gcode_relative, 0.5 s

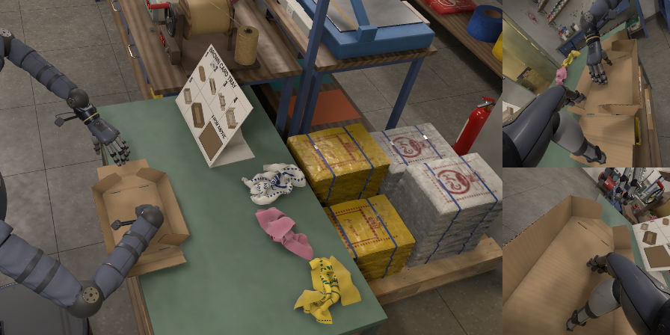R 504 -63 855, 1 4 -100, 7 100 4, 96, tips 15 -11 123, 21 106 124, 4 105 126, -12 107 122, -28 105 102. L 449 196 959, 12 -18 -98, -53 82 -22, 96, tips 15 12 123, 21 -103 125, 4 -106 125, -13 -107 122, -28 -104 102. Base. Camera 313 -1116 2270, 33 62 -72, 93 -36 11

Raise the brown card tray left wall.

T1 G91 G1 X0.0 Y0.0 Z0.0 A0.0 B0.0 C0.0 S86.6
T1 M100 (thumb) -0.1 -1.1 -0.7
T1 M100 (middle) 0.1 0.8 -1.0
T2 G91 G1 X-18.9 Y30.4 Z-10.1 A-2.8 B-1.6 C-21.8 S96.0
